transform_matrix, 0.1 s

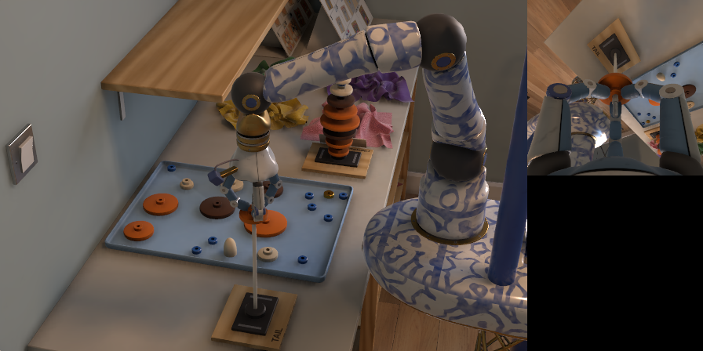R 405 255 270, 0 0 -100, 50 -87 0, 16, tips 0 -17 131, 14 10 132, -12 8 131. Base. Camera -33 1492 1184, 27 -80 -54, -95 -32 -1
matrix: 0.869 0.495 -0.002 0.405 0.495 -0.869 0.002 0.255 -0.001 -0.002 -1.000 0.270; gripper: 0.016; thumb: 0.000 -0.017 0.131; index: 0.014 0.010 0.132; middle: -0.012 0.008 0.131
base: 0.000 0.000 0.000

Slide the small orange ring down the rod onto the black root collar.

matrix: 0.869 0.495 -0.002 0.405 0.495 -0.869 0.002 0.255 0.000 -0.003 -1.000 0.265; gripper: 0.001; thumb: 0.000 -0.012 0.129; index: 0.008 0.005 0.127; middle: -0.007 0.004 0.128
